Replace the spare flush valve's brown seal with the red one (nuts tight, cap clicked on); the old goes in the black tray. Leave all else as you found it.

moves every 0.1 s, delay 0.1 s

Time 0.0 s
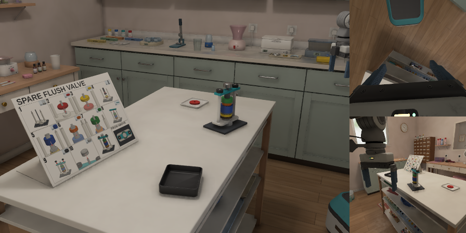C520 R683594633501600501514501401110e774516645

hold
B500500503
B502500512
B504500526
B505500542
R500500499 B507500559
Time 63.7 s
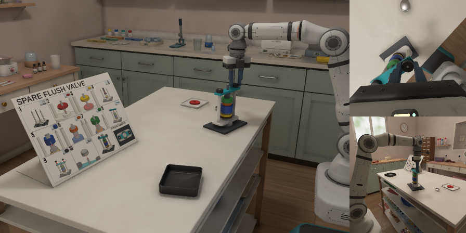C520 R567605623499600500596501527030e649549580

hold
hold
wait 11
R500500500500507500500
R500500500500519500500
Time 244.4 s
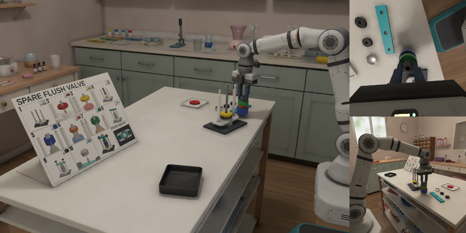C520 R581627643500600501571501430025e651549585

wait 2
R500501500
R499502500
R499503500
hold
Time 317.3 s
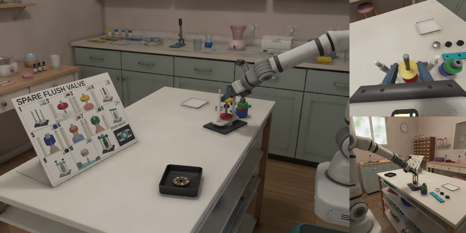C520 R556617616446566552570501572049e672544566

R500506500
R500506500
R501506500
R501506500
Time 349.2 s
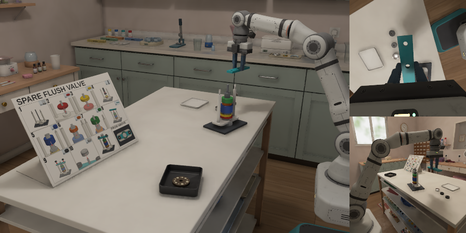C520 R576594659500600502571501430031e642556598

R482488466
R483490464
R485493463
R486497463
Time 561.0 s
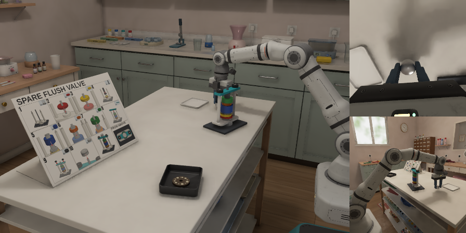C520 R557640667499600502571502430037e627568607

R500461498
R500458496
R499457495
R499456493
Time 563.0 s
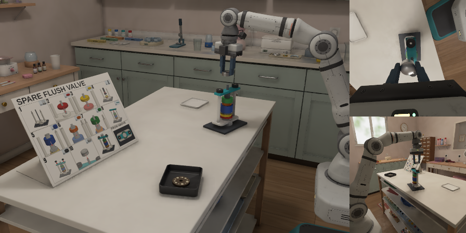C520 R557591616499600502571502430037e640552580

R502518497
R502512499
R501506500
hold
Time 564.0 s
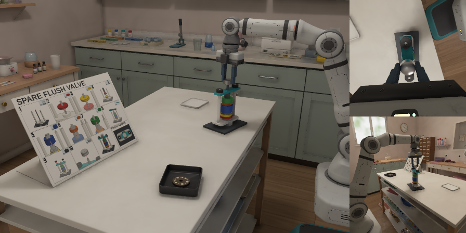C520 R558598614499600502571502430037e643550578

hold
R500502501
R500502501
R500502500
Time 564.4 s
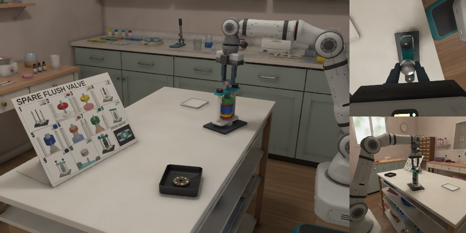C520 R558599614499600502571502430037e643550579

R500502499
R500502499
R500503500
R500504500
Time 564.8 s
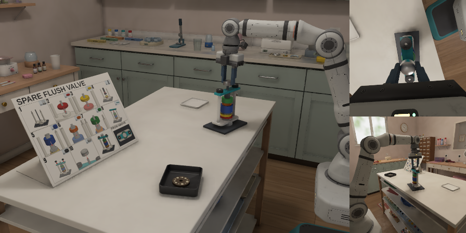C520 R558600614499600502571502430037e644550578

R500500500
hold
hold
hold
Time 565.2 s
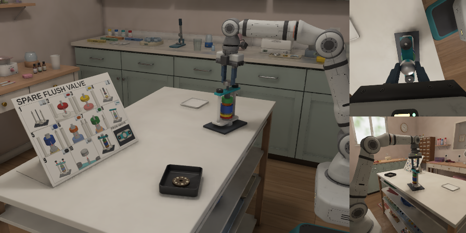C520 R558600614499600502571502430037e644550578

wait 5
R500501500
hold
R500501500
R500501500
R500502500
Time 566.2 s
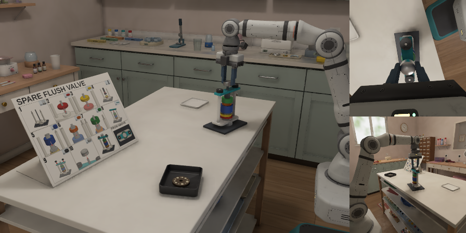C520 R558600614499600502571502430037e644550578

hold
R500501500
R500501500
R500502500
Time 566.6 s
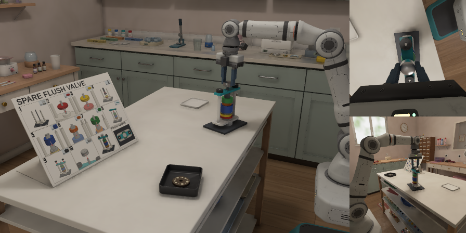C520 R558601614499600502571502430037e644550578

R500502500
hold
R500501500
R500502500
hold
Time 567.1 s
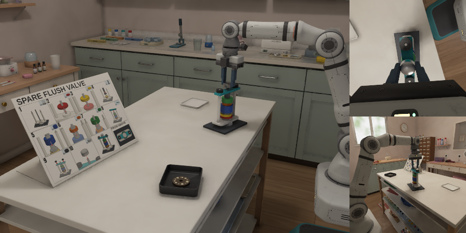C520 R558602614499600502571502430037e644550578

R500503500
hold
R500504500
hold
R500505500
R500506500
hold
R500506500
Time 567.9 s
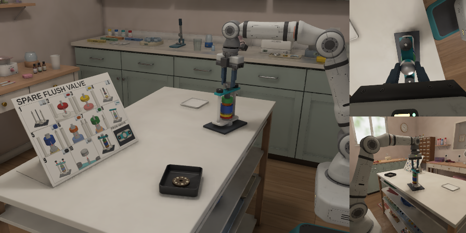C520 R558602614499600502571502430037e644550578

R499507500
hold
R499508500
R499509500
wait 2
R499508500
R499507500
R499506500
R499505500
R500504500
R500503500
hold
R500502500
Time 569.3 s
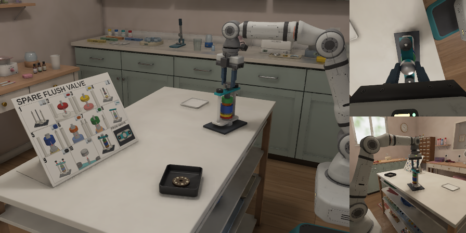C520 R558602614499600502571502430037e644550578

hold
hold
hold
R499501500
hold
hold
R499500500
hold
hold
hold
hold
hold
hold
R500499500
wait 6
R500499500500500500525
hold
hold
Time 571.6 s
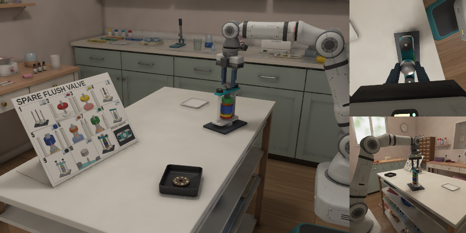C520 R558602614499600502571502430037e644550578

hold
hold
hold
hold
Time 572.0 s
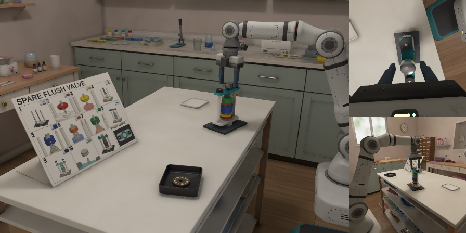C520 R558602614499600502571502430062e644550578

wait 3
R500493500
R500486499
R500483500
R501485500
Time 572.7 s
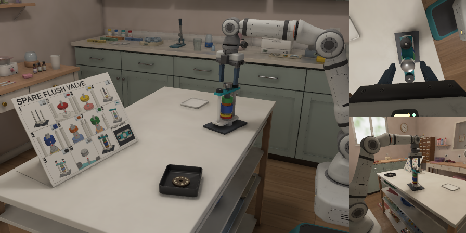C520 R558598614499600502571502430062e644550578

R501485500
R503483498500500500510
R509481493
R515480489500500500525
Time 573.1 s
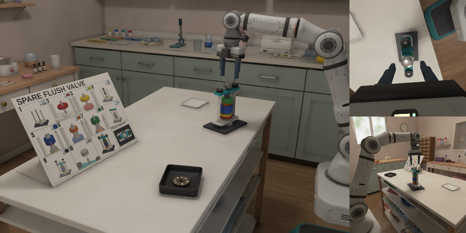C520 R559591614499600502571502430062e643551579

R523482483
R528485480500500500539
R531487477
R530490477500500499536
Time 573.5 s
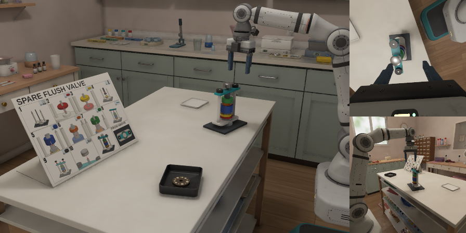C520 R569584606499600502571502430079e652547574

R528493478
R526495481
R523497483
R519498486
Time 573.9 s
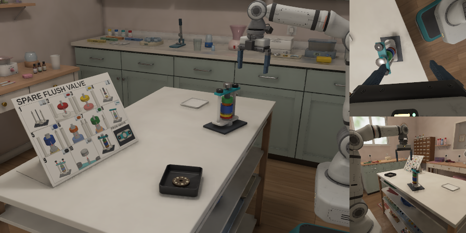C520 R579582598500600502571502430110e665545569

R515499488
R511499491
R506499495
hold
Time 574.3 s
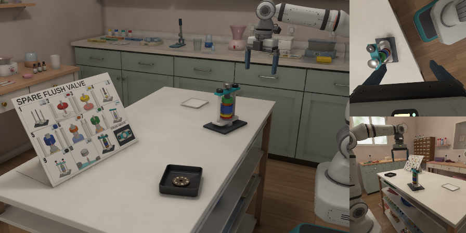C520 R586581593500600502571502430110e672544566

hold
hold
hold
hold
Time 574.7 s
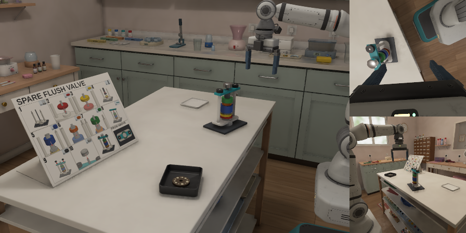C520 R586581593500600502571501430110e673544566

hold
hold
hold
hold
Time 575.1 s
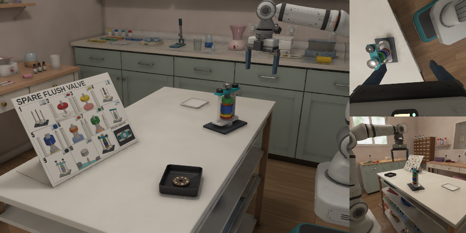C520 R586581593500600502571501430110e672544566

done
